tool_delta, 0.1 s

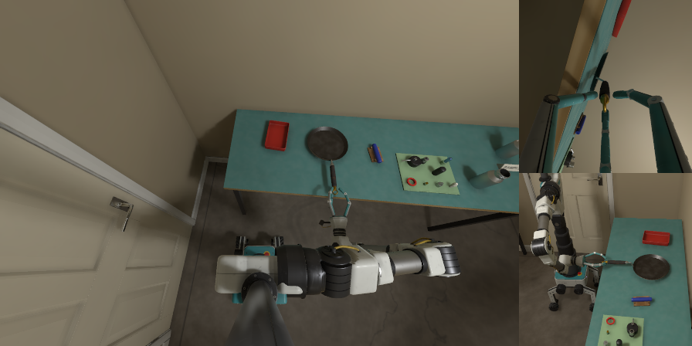R 397 1000 347, 5 0 100, 15 -99 -1, 35, tips 0 -24 199, 20 12 199, -21 12 199. Base. Camera 1903, -1 91 41, 100 1 0

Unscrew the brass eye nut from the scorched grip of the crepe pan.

R500500507500500515501t500501500i500500500m499501500 B500500500
